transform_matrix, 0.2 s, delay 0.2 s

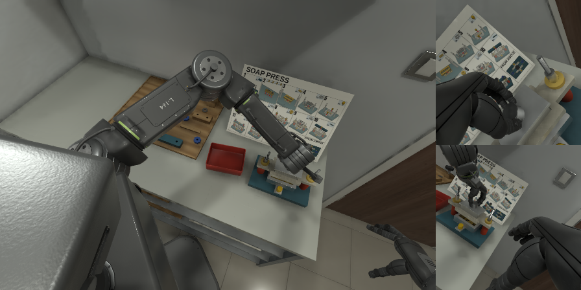R 543 -189 250, -10 26 -96, 72 68 12, 81, tips 13 -10 103, 18 89 104, 3 90 105, -11 90 102, -24 88 86. L 589 99 141, 0 0 -100, -89 -45 0, 21, tips 12 -22 104, 20 -55 105, 4 -57 105, -8 -36 47, -18 -35 43. Base. Camera 187 -57 753, 29 47 -83, 88 -47 4
right matrix: -0.688 0.720 -0.096 0.543 0.679 0.685 0.264 -0.189 0.256 0.116 -0.960 0.250; gripper: 0.081; thumb: 0.013 -0.010 0.103; index: 0.018 0.089 0.104; middle: 0.003 0.090 0.105; ring: -0.011 0.090 0.102; little: -0.024 0.088 0.086
left matrix: 0.449 -0.894 -0.002 0.589 -0.894 -0.449 -0.003 0.099 0.001 0.003 -1.000 0.141; gripper: 0.021; thumb: 0.012 -0.022 0.104; index: 0.020 -0.055 0.105; middle: 0.004 -0.057 0.105; ring: -0.008 -0.036 0.047; little: -0.018 -0.035 0.043
base: 0.000 0.000 0.000

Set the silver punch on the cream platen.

right matrix: -0.688 0.720 -0.096 0.542 0.679 0.685 0.264 -0.189 0.256 0.116 -0.960 0.250
left matrix: 0.449 -0.894 -0.001 0.590 -0.894 -0.449 -0.003 0.099 0.002 0.002 -1.000 0.132; gripper: 0.007; thumb: 0.015 -0.053 0.091; index: 0.018 -0.039 0.099; middle: 0.004 -0.040 0.098; ring: -0.008 -0.035 0.048
